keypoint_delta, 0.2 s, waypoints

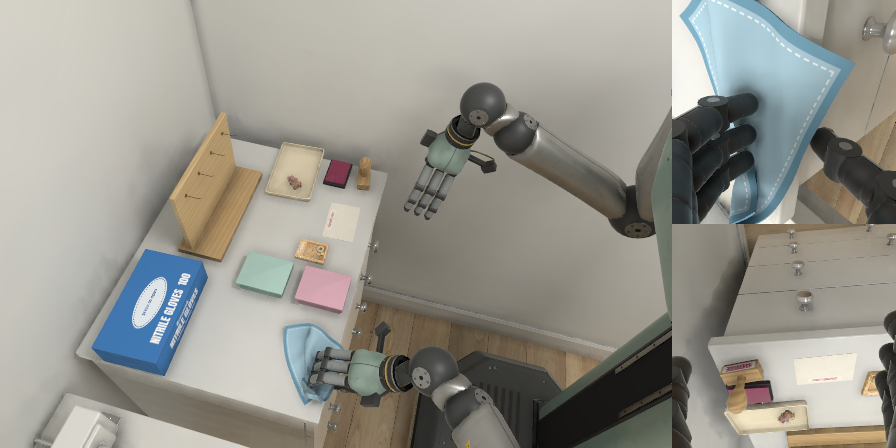R 218 787 682, -24 97 7, -26 0 -97, 126, tips 0 -75 145, 23 74 147, 0 74 147, -23 74 147. L 19 917 305, -69 70 18, 68 71 -18, 36, tips 0 27 145, 23 -26 147, 0 -27 146, -23 -28 147. Camera 1714, 3 81 59, 100 -4 0

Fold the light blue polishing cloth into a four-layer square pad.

R500500500 L500502501499499499504506497t500501500i500500500m500500500r500504499
